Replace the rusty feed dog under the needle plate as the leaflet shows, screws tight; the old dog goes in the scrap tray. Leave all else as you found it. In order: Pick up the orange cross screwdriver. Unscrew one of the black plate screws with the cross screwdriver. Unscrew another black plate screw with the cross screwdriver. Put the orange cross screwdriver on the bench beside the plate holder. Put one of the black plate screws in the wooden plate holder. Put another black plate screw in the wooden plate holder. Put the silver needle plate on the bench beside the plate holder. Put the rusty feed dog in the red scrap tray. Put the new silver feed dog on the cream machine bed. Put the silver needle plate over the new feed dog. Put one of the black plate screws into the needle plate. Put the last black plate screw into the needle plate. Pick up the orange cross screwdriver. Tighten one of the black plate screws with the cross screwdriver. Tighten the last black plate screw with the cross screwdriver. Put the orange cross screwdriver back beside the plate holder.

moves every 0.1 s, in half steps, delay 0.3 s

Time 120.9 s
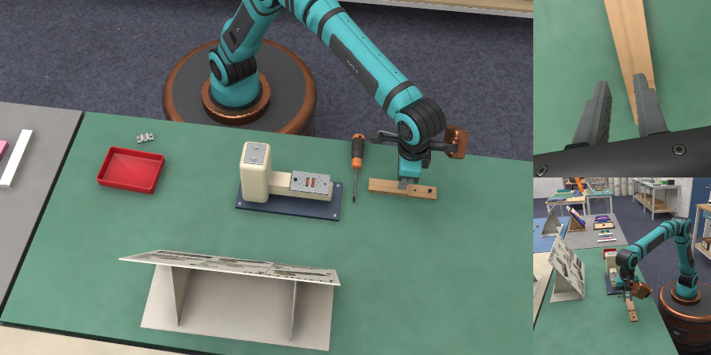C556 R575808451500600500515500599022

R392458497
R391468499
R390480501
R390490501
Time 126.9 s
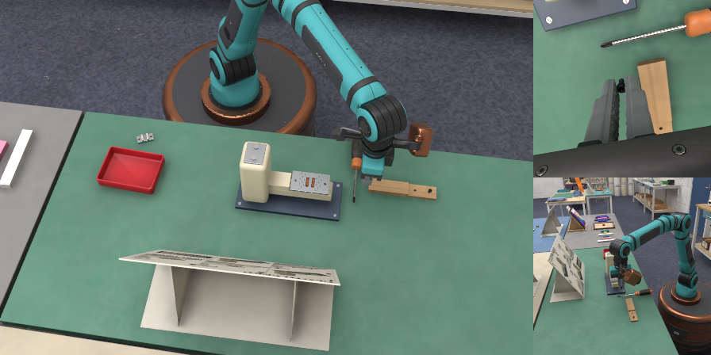C556 R560806450499600500515500599008

R606530513
R598532512
R569538509
R536542507
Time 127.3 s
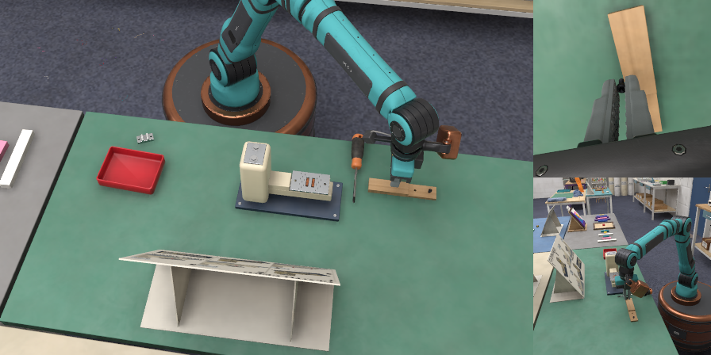C556 R578811452499600500515500599008

R509532504
R499516504
hold
hold
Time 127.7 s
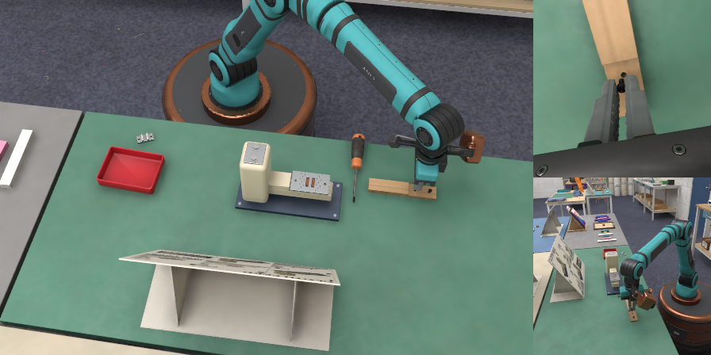C556 R589817453499600500515500599008

hold
R499498502
R499500502
R501502503
R499506504
R499508504
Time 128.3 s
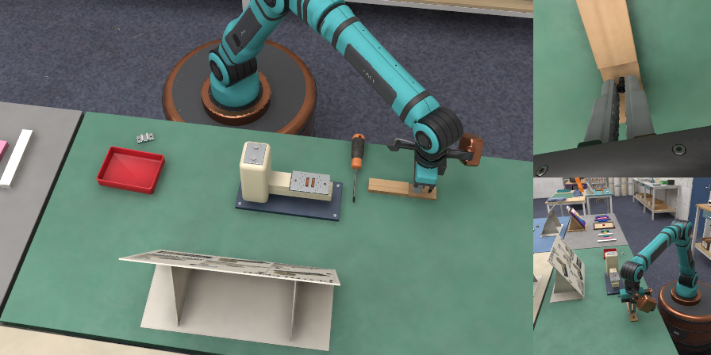C556 R589819453499600500515500599008

R499510502
hold
R499502502
hold
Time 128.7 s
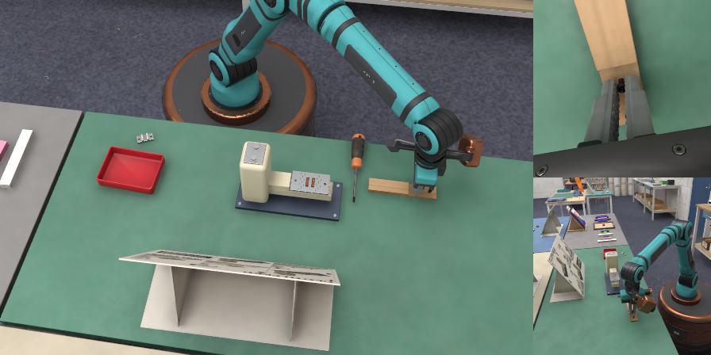C556 R589821453499600500515500599008

hold
R499500502500500500514
hold
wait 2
R497488503
